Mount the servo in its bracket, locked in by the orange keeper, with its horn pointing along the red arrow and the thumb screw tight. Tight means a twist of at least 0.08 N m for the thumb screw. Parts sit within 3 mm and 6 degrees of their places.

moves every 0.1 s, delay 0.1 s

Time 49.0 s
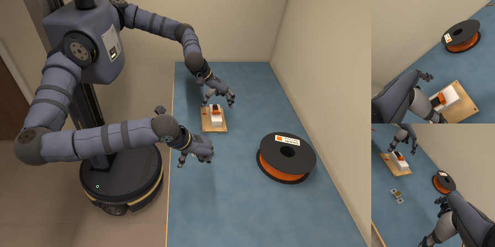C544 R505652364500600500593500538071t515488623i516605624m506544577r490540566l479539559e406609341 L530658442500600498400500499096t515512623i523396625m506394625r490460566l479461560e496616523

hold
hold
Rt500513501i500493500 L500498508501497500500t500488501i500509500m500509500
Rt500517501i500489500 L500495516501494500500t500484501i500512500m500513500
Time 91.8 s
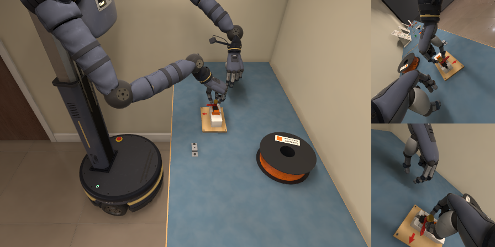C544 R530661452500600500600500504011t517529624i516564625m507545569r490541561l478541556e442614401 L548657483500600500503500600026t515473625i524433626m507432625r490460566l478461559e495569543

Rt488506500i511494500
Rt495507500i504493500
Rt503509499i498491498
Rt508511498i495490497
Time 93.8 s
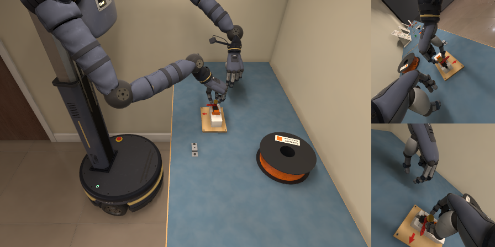C544 R530661452500600500600500504011t515529624i518564625m507545569r490541561l478541556e442614401 L548657483500600500503500600026t515473625i524433626m507432625r490460566l478461559e495569543

Rt492507499i507494499
Rt499508499i500492499
Rt506510499i495490498
Rt508510499i494490498
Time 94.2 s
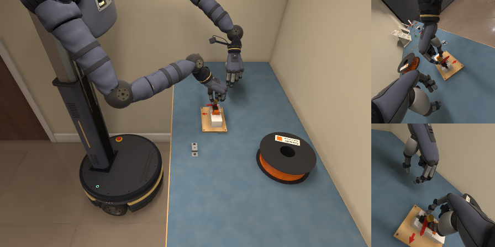C544 R530661452500600500600500504001t504535624i529558625m507545569r490541561l478541556e442614401 L548657483500600500503500600026t515473625i524433626m507432625r490460566l478461559e495569543

Rt508505500i496493498
Rt508505499
Rt509505499i496493497
Rt509506498i495493497
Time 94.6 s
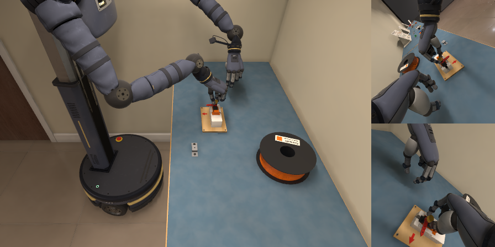C544 R530661452500600500600500504000t506537624i526556626m507545569r490541561l478541556e442614401 L548657483500600500503500600026t515473625i524433626m507432625r490460566l478461559e495569543

Rt510506498i495493497
Rt510508497i495492496
Rt510509497i496492497
Rt509510497i496491497
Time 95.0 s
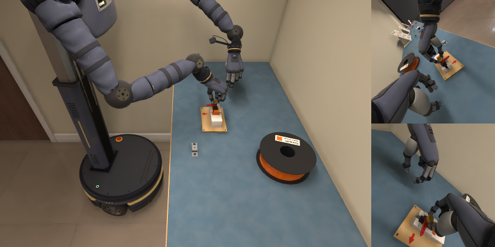C544 R530661452500600500600500504004t510533624i521559626m507545569r490541561l478541556e442614401 L548657483500600500503500600026t515473625i524433626m507432625r490460566l478461559e495569543

hold
Rt503498500i498501500
Rt502495500i500504500m500500501
Rt501495499i500505499
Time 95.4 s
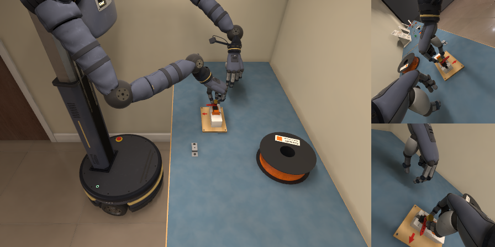C544 R530661452500600499600500504005t516533625i515560626m507545569r490541561l478541556e442614401 L548657483500600500503500600026t515473625i524433626m507432625r490460566l478461559e495569543

Rt496498499i504503499
Rt490501500i510500500
Rt486505500i512496500
Rt490507500i510493500
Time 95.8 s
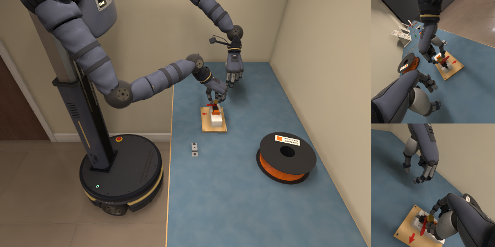C544 R530661452500600500600500504011t513529624i520564625m507545570r490541561l478541556e442614401 L548657483500600500503500600026t515473625i524433626m507432625r490460566l478461559e495569543

Rt497508500i503493500
Rt504509499i497491498
Rt507510498i494490497
Rt508506500i495492498
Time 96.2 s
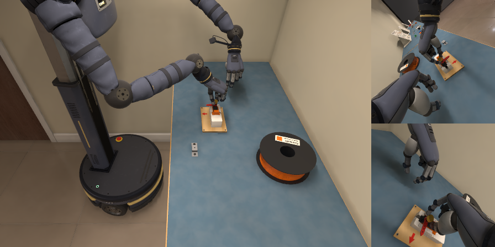C544 R530661452500600500600500504000t505537624i528557625m507545570r490541561l478541556e442614401 L548657483500600500503500600026t515473625i524433626m507432625r490460566l478461559e495569543

Rt508505500i496493498
Rt508505499
Rt509505498i496494497
Rt510506498i495493497
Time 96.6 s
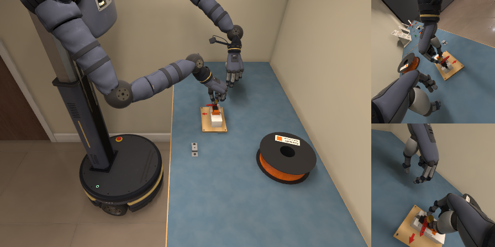C544 R530661452500600500600500504000t507537624i525556626m507545570r490541561l478541556e442614401 L548657483500600500503500600026t515473625i524433626m507432625r490460566l478461559e495569543

Rt510506498i495493497
Rt509508497i495493497
R499500500t509509497i496492497
hold
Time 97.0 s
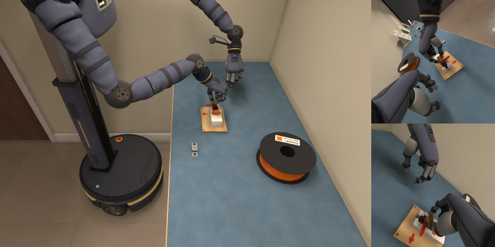C544 R530661452500600500600500504003t512534624i520559626m507545570r490541561l478541556e442614401 L548657483500600500503500600026t515473625i524433626m507432625r490460566l478461559e495569543

Rt504499500i498501500
Rt502496500i498504500
Rt502495500i499505500
Rt498496500i502504500
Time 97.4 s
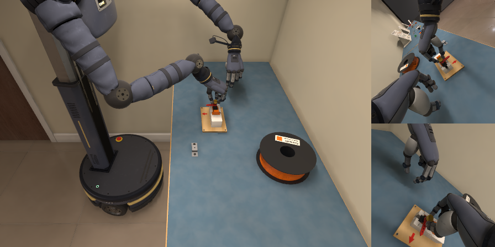C544 R530661452500600500600500504007t517532625i516561626m507545570r490541561l478541556e442614401 L548657483500600500503500600026t515473625i524433626m507432625r490460566l478461559e495569543

Rt492499500i508501500
Rt487503500i512497500
Rt488506500i512494500
Rt494507499i506493499
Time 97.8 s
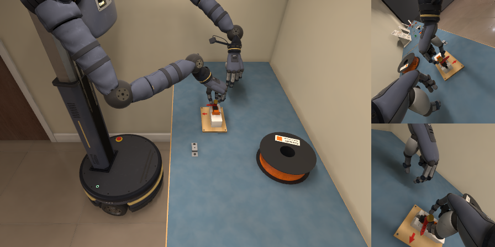C544 R530661452500600500600500504010t510529625i523564626m507545570r490541561l478541556e442614401 L548657483500600500503500600026t515473625i524433626m507432625r490460566l478461559e495569543

Rt502509499i499492498
Rt507510498i495490497
Rt507509499i494490498
Rt507505499i495493498
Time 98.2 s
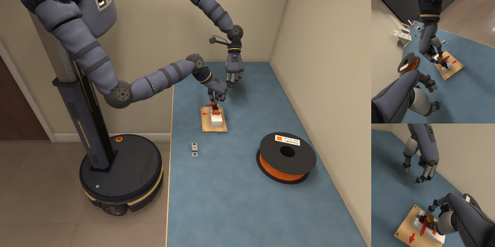C544 R530661452500600500600500504000t506537624i528556625m507545570r490541561l478541556e442614401 L548657483500600500503500600026t515473625i524433626m507432625r490460566l478461559e495569543

Rt508505499
Rt509505499i496494497
Rt509506498i495494497
Rt510507498
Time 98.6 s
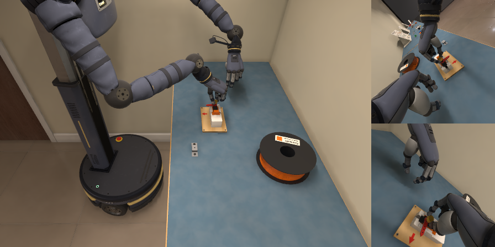C544 R530661452500600500600500504000t507536624i525557625m507545570r490541561l478541556e442614401 L548657483500600500503500600026t515473625i524433626m507432625r490460566l478461559e495569543

Rt509508497i495493497
Rt509509497i496492497
Rt508509497
hold
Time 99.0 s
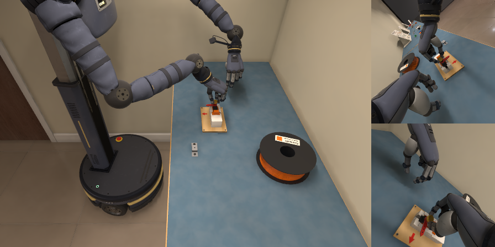C544 R530661452500600500600500504004t513533624i518559625m507545570r490541561l478541556e442614401 L548657483500600500503500600026t515473625i524433626m507432625r490460566l478461559e495569543

Rt503498500i499503500
Rt501495500i498505500
Rt499495500i500505500
Rt494497500i505502500
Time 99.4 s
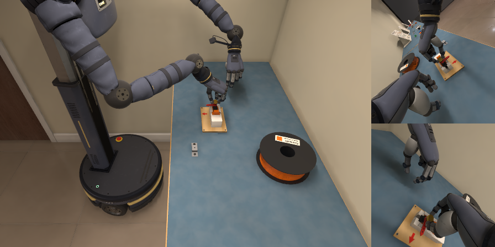C544 R530661452500600500600500504008t517531624i516562625m507545570r490541561l478541556e442614401 L548657483500600500503500600026t515473625i524433626m507432625r490460566l478461559e495569543

R500500500t489502500i511499500
Rt487505500i512495500
Rt491507500i508494500
Rt498508499i501492499
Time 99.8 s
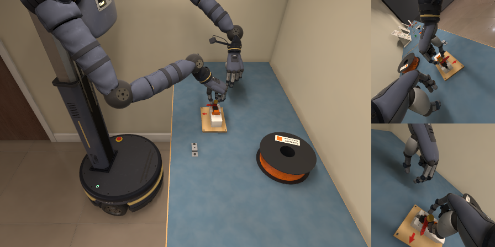C544 R530661452500600500600500504009t507530625i526563625m507545570r490541561l478541556e442614401 L548657483500600500503500600026t515473625i524433626m507432625r490460566l478461559e495569543

Rt505510499i496490498
Rt508510498i494490497
Rt509506499i496493498
Ri496493498
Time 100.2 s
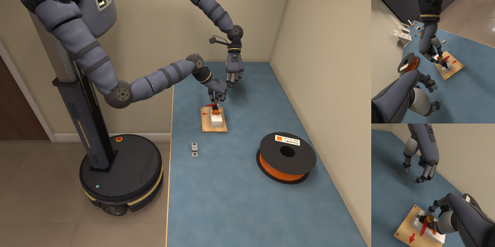C544 R530661452500600500600500504000t505538624i526556625m507545570r490541561l478541556e442614401 L548657483500600500503500600026t515473625i524433626m507432625r490460566l478461559e495569543

Rt509505499i496493497
Rt509506498i495493497
Rt509506498
Rt510507497i495492496
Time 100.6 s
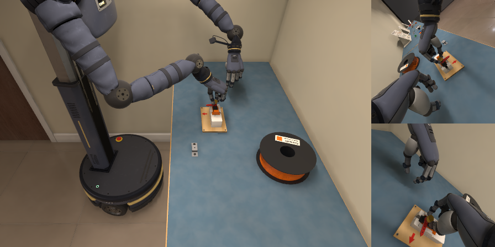C544 R530661452500600500600500504001t508535624i523558626m507545570r490541561l478541556e442614401 L548657483500600500503500600026t515473625i524433626m507432625r490460566l478461559e495569543

Rt510509497
Rt509510497i496491497
Rt507511497
Rt503499500i498501500
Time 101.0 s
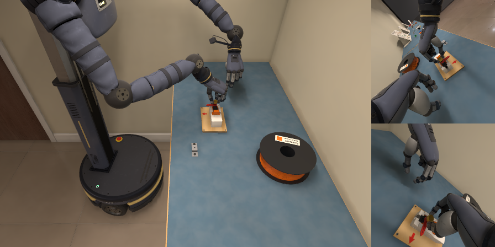C544 R530661452500600500600500504005t515533624i517560625m507545570r490541561l478541556e442614401 L548657483500600500503500600026t515473625i524433626m507432625r490460566l478461559e495569543

Rt502496500i499504500
Rt501496500i500504500
Rt497497500i503503500
Rt491500500i509500500
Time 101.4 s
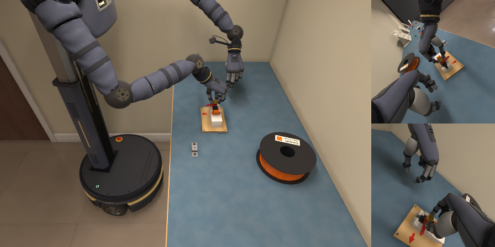C544 R530661452500600500600500504010t518529625i515563626m507545570r490541561l478541556e442614401 L548657483500600500503500600026t515473625i524433626m507432625r490460566l478461559e495569543

Rt487504500i512496500
Rt488506499i511494499
Rt495507499i504493499
Rt503509499i498492498
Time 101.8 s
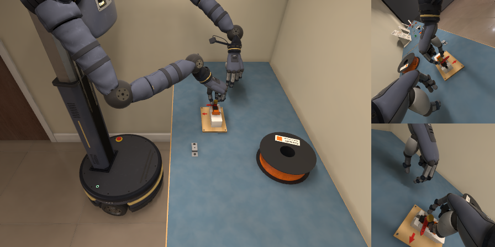C544 R530661452500600500600500504006t505532624i528561626m507545570r490541561l478541556e442614401 L548657483500600500503500600026t515473625i524433626m507432625r490460566l478461559e495569543

Rt508510499i495490498
Rt509507499i495492498
Ri496493498
Rt508505499i496494497
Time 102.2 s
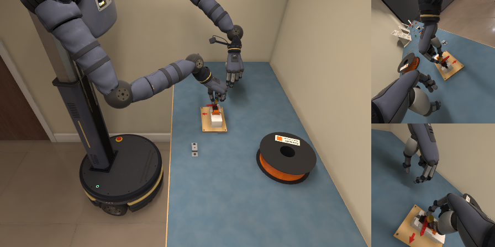C544 R530661452500600500600500504000t506537624i527556625m507545570r490541561l478541556e442614401 L548657483500600500503500600026t515473625i524433626m507432625r490460566l478461559e495569543

Rt508506499i495493497
Rt509506498i495493497
Rt510507498i495493497
Rt510508497i495492497
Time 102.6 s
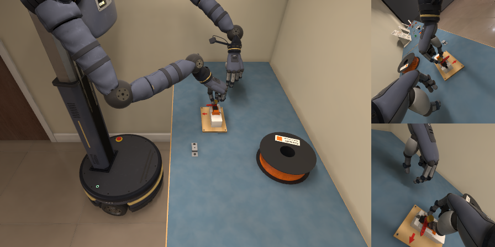C544 R530661452500600500600500504002t508535624i523558626m507545570r490541561l478541556e442614401 L548657483500600500503500600026t515473625i524433626m507432625r490460566l478461559e495569543

Rt510509497
Ri497491497
Rt504500500i498500500
Rt502498500i498503500
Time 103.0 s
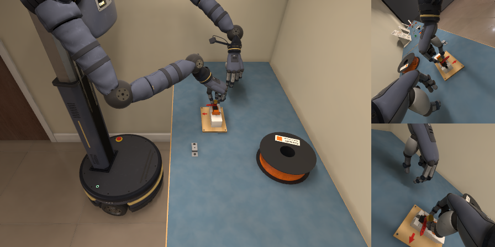C544 R530661452500600500600500504005t516532625i517560626m507545570r490541561l478541556e442614401 L548657483500600500503500600026t515473625i524433626m507432625r490460566l478461559e495569543

Rt501496500i499505500
Rt499497499i501503499
Rt493498499i506501499
Rt488502500i511498500
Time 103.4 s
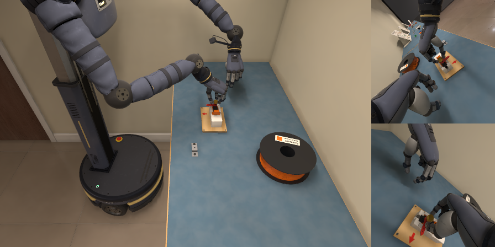C544 R530661452500600500600500504010t517529624i515564625m507545570r490541561l478541556e442614401 L548657483500600500503500600026t515473625i524433626m507432625r490460566l478461559e495569543

Rt487505500i512495500
Rt493507500i508494500
Rt500508499i501492499
Rt506510499i496490498
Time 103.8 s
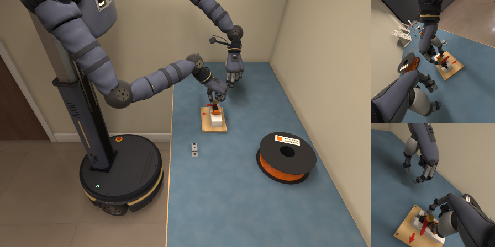C544 R530661452500600500600500504005t503533624i529560625m507545570r490541561l478541556e442614401 L548657483500600500503500600026t515473625i524433626m507432625r490460566l478461559e495569543

Rt508510499i494490498
Rt508506500i495493498
Rt508505499
Rt509505499i496493497
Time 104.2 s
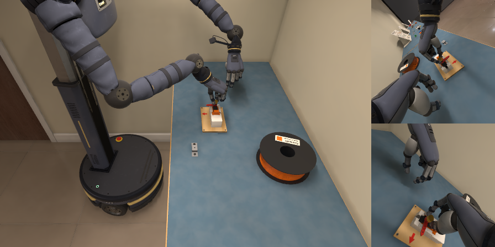C544 R530661452500600500600500504000t506538624i526556626m507545570r490541561l478541556e442614401 L548657483500600500503500600026t515473625i524433626m507432625r490460566l478461559e495569543

Rt509506498i495493497
Rt510507497i495493496
Rt510507497i495492496
Rt510508497i496492497
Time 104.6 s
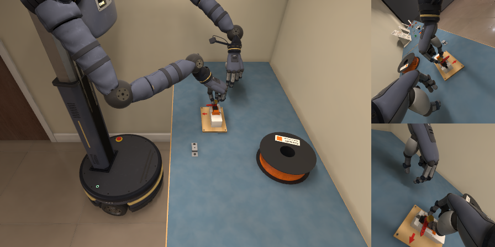C544 R530661452500600500600500504002t509535624i522558626m507545570r490541561l478541556e442614401 L548657483500600500503500600026t515473625i524433626m507432625r490460566l478461559e495569543

Ri497491497
Rt507510497
Rt502498500i498502500
Rt502495500i499505500
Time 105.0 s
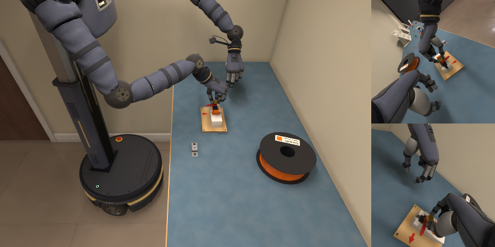C544 R530661452500600500600500504004t517533624i516560625m507545570r490541561l478541556e442614401 L548657483500600500503500600026t515473625i524433626m507432625r490460566l478461559e495569543

Rt501495500
Rt495497500i504503500
Rt489501500i509499500
Rt486505500i512496500
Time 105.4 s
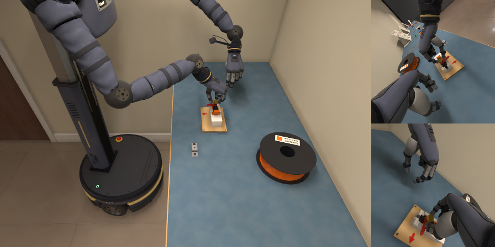C544 R530661452500600500600500504011t517528624i516564625m507545570r490541561l478541556e442614401 L548657483500600500503500600026t515473625i524433626m507432625r490460566l478461559e495569543

Rt490507500i510494500
Rt497508499i504493499
Rt504509499i497491498
R500500500t508510498i494489497
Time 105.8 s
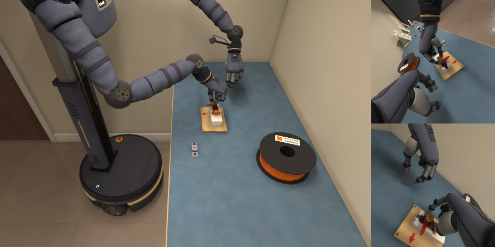C544 R530661452500600500600500504002t503535624i529559625m507545570r490541561l478541556e442614401 L548657483500600500503500600026t515473625i524433626m507432625r490460566l478461559e495569543

Rt508506500i495492498
Rt508505499i496494498
Rt508505499
Rt509505498i496494497
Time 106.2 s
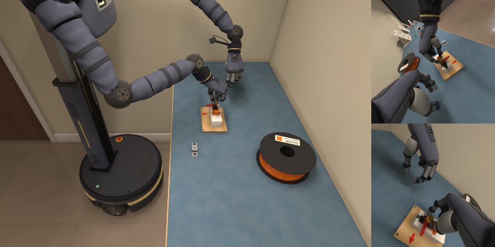C544 R530661452500600500600500504000t506538624i525556625m507545570r490541561l478541556e442614401 L548657483500600500503500600026t515473625i524433626m507432625r490460566l478461559e495569543

Rt509506498i496493497
Rt510506498i495493497
Ri495492497
Rt509508497i496492497
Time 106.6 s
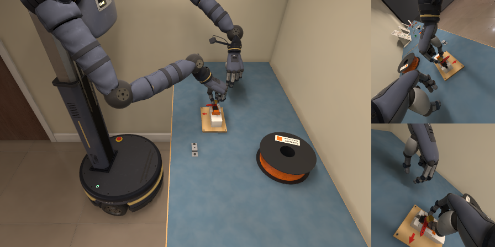C544 R530661452500600500600500504002t510535624i521558625m507545570r490541561l478541556e442614401 L548657483500600500503500600026t515473625i524433626m507432625r490460566l478461559e495569543

Rt508509497
Rt504499500i498501500
Rt503496500i499504500
Rt502495500i499505500
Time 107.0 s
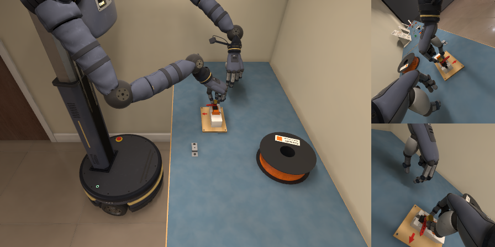C544 R530661452500600499600500504004t516533624i516560625m507545570r490541561l478541556e442614401 L548657483500600500503500600026t515473625i524433626m507432625r490460566l478461559e495569543

Rt498496500i502504500
Rt492499500i508501500
Rt487503500i512497500
Rt487506500i511494500
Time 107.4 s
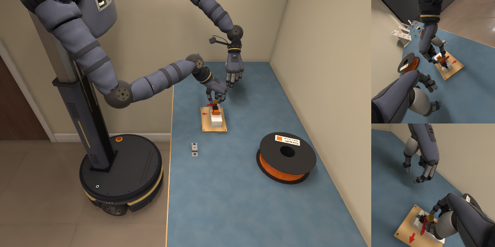C544 R530661452500600500600500504011t515528624i518564625m507545570r490541561l478541556e442614401 L548657483500600500503500600026t515473625i524433626m507432625r490460566l478461559e495569543

Rt494507499i506493499
Rt501509499i499492498
Rt507510499i495490498
Rt508509499i495490498
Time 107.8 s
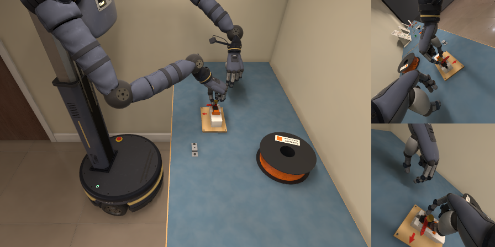C544 R530661452500600500600500504000t504536624i529557625m507545570r490541561l478541556e442614401 L548657483500600500503500600026t515473625i524433626m507432625r490460566l478461559e495569543

Rt508505499i496494498
Rt508505499i496494497
Rt509505499i495494497
Rt509505498i495494497
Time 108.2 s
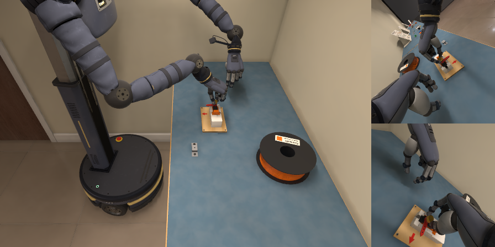C544 R530661452500600500600500504000t507537624i526556625m507545570r490541561l478541556e442614401 L548657483500600500503500600026t515473625i524433626m507432625r490460566l478461559e495569543

Rt509506498i495493497
Rt509507497i495493497
Rt509508497i496492497
Rt508509497
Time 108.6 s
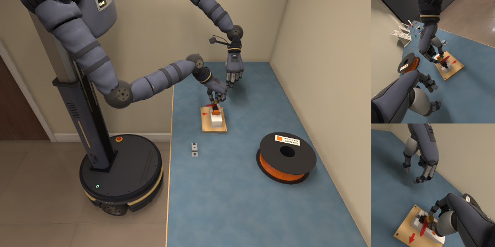C544 R530661452500600500600500504003t511534624i520559625m507545570r490541561l478541556e442614401 L548657483500600500503500600026t515473625i524433626m507432625r490460566l478461559e495569543

Rt507510497i499491497
Rt503497500i498503500
Rt502495500i498506500
Rt500495500i500505500
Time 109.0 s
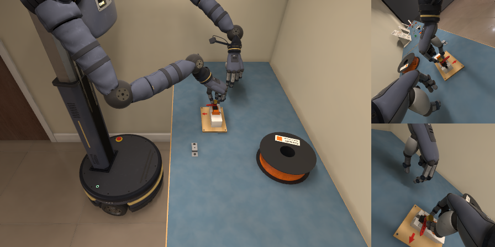C544 R530661452500600499600500504005t516533624i516560625m507545570r490541561l478541556e442614401 L548657483500600500503500600026t515473625i524433626m507432625r490460566l478461559e495569543

Rt495497500i506502500
Rt489501500i511498500
Rt487505500i513495500
Rt491507500i508494500
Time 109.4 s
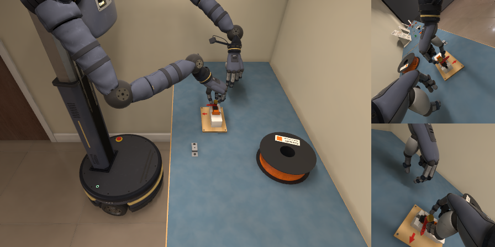C544 R530661452500600500600500504011t512529624i521564625m507545570r490541561l478541556e442614401 L548657483500600500503500600026t515473625i524433626m507432625r490460566l478461559e495569543

Rt498508499i501493499
Rt505510499i496491498
Rt508510498i494490497
Rt508506500i495493498
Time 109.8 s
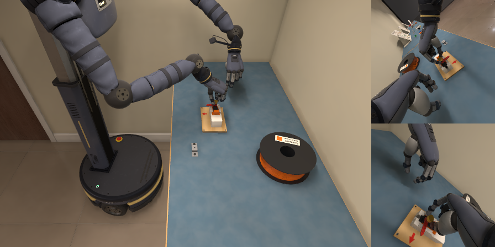C544 R530661452500600500600500504000t505537624i528556625m507545570r490541561l478541556e442614401 L548657483500600500503500600026t515473625i524433626m507432625r490460566l478461559e495569543

Rt508505499
hold
Rt508505498i496493497
Rt509506498i495493497
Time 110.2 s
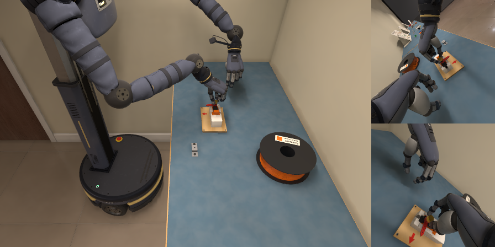C544 R530661452500600500600500504000t508537624i525557626m507545570r490541561l478541556e442614401 L548657483500600500503500600026t515473625i524433626m507432625r490460566l478461559e495569543

Rt510506498i495493497
Ri496492497
Rt509509497i497491497
Ri498491497
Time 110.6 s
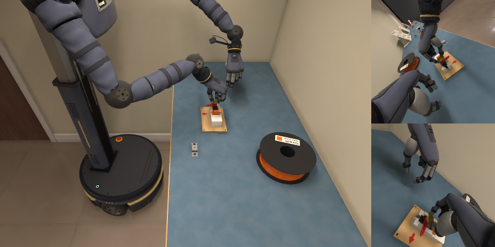C544 R530661452500600500600500504003t512534624i519559626m507545570r490541561l478541556e442614401 L548657483500600500503500600026t515473625i524433626m507432625r490460566l478461559e495569543

Rt504498500i498502500
Rt502495500i499504500
Ri499505500
Rt496497500i503503500
